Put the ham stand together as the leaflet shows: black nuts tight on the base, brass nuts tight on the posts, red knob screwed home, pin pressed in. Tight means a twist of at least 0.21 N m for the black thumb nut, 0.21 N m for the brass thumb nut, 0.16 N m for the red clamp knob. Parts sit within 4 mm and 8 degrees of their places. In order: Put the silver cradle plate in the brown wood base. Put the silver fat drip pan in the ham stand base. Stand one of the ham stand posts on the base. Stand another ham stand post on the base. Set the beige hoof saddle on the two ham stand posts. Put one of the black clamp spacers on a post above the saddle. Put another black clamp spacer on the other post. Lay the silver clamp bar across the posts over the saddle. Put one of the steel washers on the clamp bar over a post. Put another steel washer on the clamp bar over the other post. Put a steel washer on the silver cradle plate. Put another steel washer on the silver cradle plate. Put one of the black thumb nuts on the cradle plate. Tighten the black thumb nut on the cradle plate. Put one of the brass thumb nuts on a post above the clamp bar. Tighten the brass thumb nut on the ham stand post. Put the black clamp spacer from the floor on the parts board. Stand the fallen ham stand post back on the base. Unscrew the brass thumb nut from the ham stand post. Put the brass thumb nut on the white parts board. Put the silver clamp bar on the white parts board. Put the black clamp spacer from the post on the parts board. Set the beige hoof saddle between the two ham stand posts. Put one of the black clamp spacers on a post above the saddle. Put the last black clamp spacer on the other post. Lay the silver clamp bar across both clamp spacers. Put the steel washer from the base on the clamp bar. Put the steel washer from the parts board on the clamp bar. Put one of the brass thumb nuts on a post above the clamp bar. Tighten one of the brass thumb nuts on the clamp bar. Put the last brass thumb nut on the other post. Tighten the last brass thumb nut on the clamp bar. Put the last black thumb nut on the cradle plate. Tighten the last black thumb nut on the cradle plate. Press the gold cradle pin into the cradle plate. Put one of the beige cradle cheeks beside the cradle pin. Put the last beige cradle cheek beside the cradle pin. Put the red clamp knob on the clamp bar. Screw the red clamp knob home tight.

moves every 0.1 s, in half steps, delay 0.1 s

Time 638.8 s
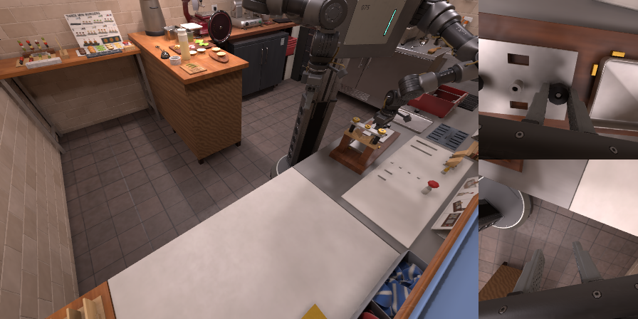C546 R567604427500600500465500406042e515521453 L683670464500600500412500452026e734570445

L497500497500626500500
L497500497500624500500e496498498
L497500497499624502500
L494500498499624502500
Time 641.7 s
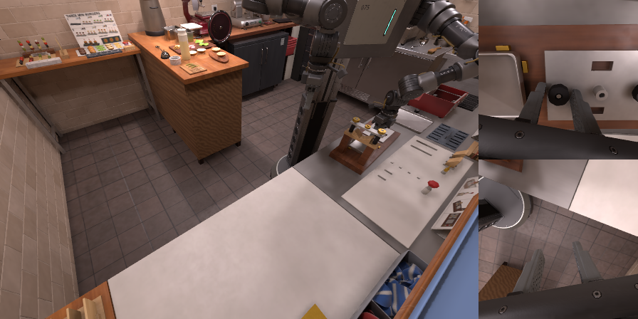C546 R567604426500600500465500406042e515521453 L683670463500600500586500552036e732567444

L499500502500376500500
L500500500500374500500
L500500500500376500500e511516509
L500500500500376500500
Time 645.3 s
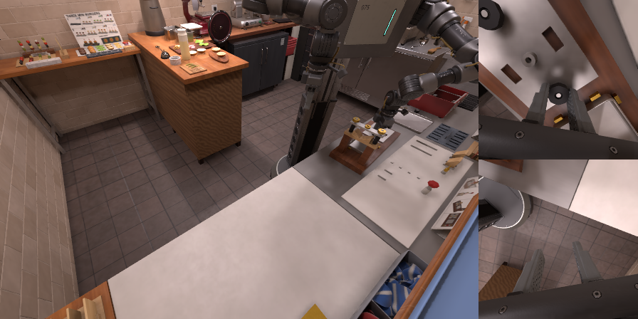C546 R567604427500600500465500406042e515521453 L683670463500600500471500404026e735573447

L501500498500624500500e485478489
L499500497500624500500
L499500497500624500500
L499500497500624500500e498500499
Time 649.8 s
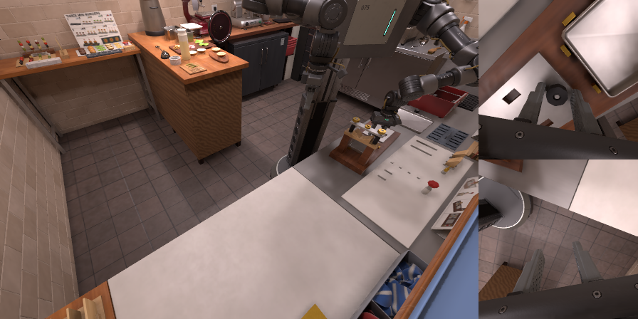C546 R567604426500600500465500406042e515521453 L683671463499600500401500513037e738577449

L500500500500376500500e498500499
L499500502500376500500e495496496
L500500500500376500500
L500500500500376500500
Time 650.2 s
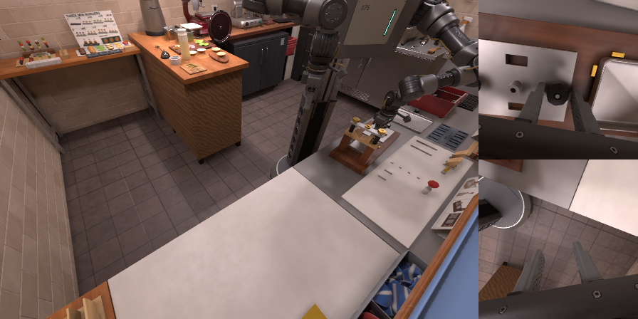C546 R567604426500600500465500406042e515521453 L683671463500600500424499435037e738578449

L500500500502374501500e496496498
L500500500502376501500
L501498498500376500500e496496498
L499500502501376498500e496500498
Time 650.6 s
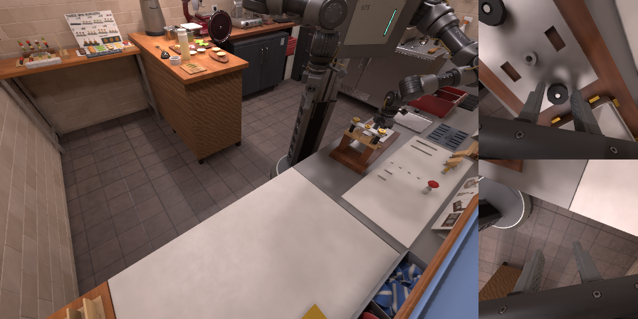C546 R567604426500600500465500406042e515521453 L683671463499600500497500400037e738578450

L499500502500376500500e493492495
L500500500500374500500
L500500500500376500463
L502500501502408501500
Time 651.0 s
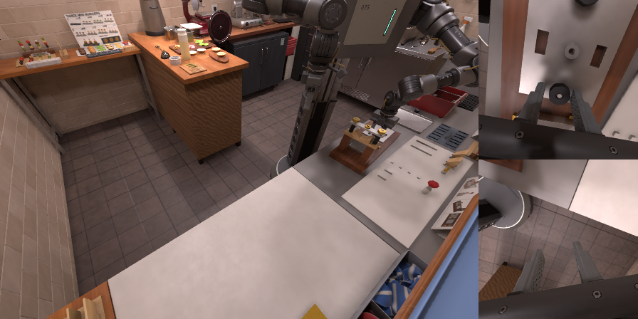C546 R567604426500600500465500406042e515521453 L683671463500600499572500431037e737578450

L502500501500454500500
hold
L497500501500502500500
L497500501500534500500e496490494
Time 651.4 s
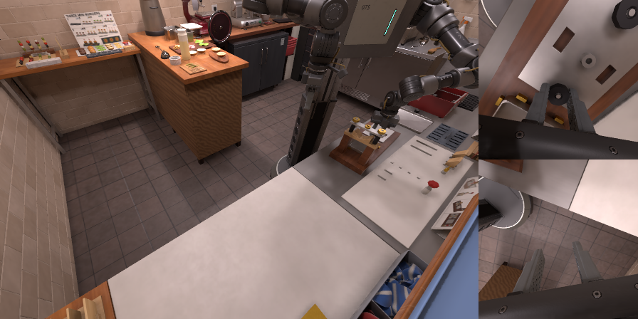C546 R568604426500600500465500406042e515521453 L683671463500600500590500456026e739580451

L497500501500576500500
L497500501500608500500
L497500501500618500500
L499500502500622500500e490480487
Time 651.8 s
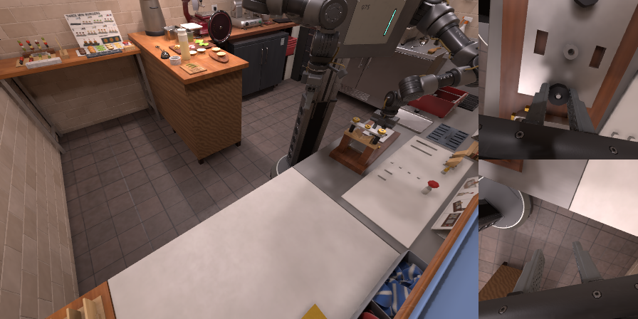C546 R567604426500600500465500406042e515521453 L683671463500600500558500418026e738578450

L499500502500622500500
L499500502500620500500
L498500499500620500500
L498500499500620500500e487480488
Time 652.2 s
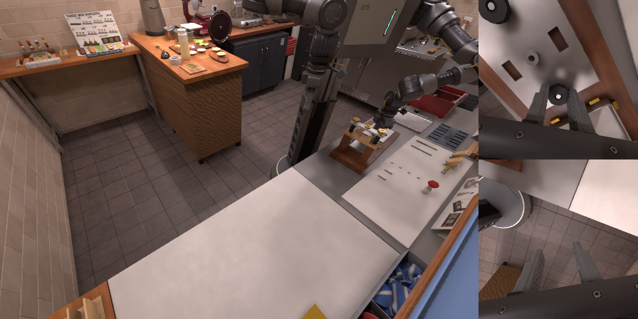C546 R567604426500600500465500406042e515521453 L683671463500600500480500402026e736575448

L498500499500620500500
L498500499500620500500
L498500499500620500500e487480490
L498500499500620500500
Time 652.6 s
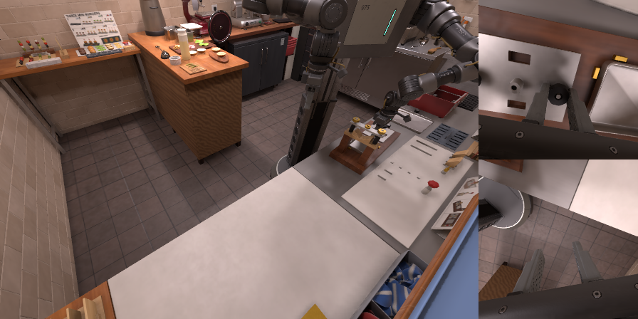C546 R567604427500600500465500406042e515521453 L683671463500600500416500446026e734571446

L498500499500620500500
L496500498500612500500e499498497
L496500498500598500500
L496500498499584502500
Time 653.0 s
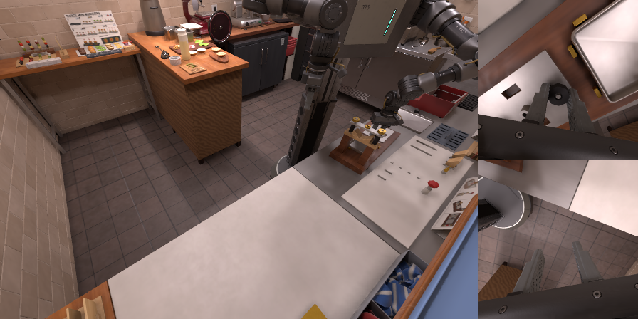C546 R568604427500600500465500406042e515521453 L684671464500600500402500520026e732569444

L496500498499572502500
L496500498500558500500
L496500498500548500500
L494500498499532502500
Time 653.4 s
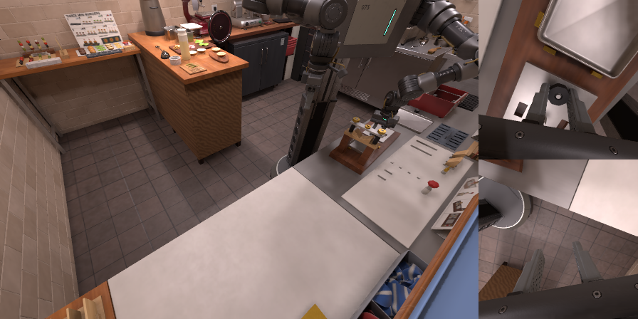C546 R567604427500600500465500406042e515521453 L684671463500600500421500561026e731568444

hold
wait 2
L498500499500500500500
hold
hold
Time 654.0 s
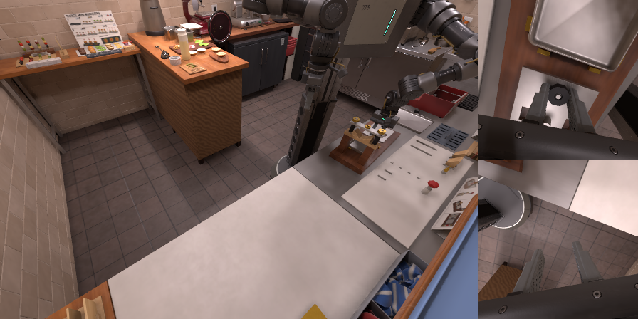C546 R568604427500600500465500406042e515521453 L684671463500600500427500569026e731567444

hold
L500500500
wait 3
L500500500500500500516
hold
hold
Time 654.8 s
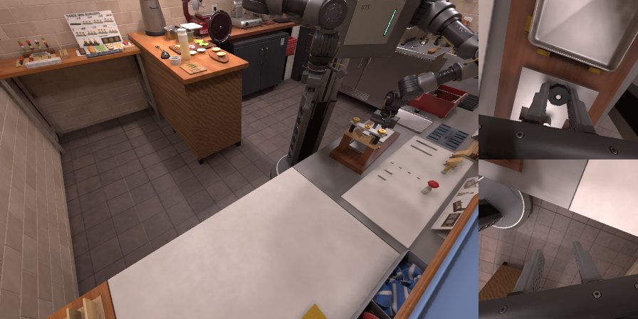C546 R567604427500600500465500406042e515521453 L684671463500600500427500569026e731567444

hold
L500498500
L498484499
L499466497500500500489
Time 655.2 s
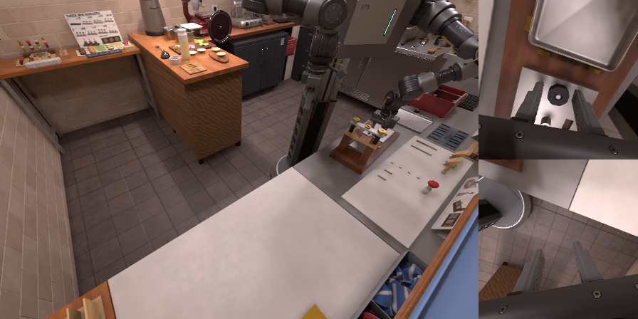C546 R567604426500600500465500406042e515521453 L684671463500600500427500569042e731567444

L517456481
L542460457
L567472432
L584486418
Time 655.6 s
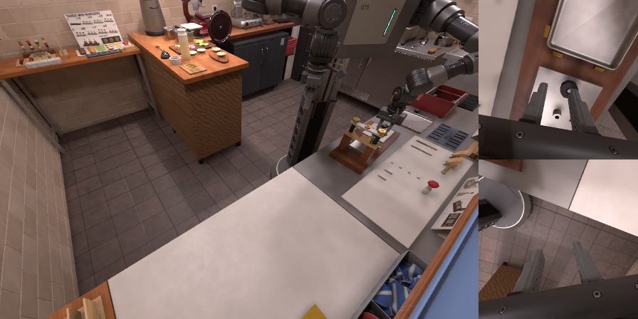C546 R567604427501600500465500406042e515521453 L688663458500600500427500569031e735561443

L589496411
L589498411e577490534
L589496411
L588496413
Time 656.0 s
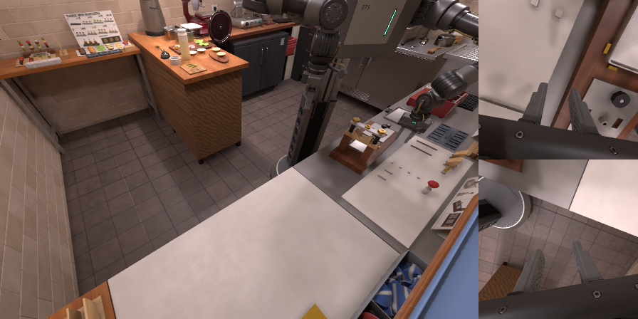C546 R568604426500600500465500406042e515521453 L705662441500600500427500569031e751555448

L586496412
L586496412
L589498411
L589498411
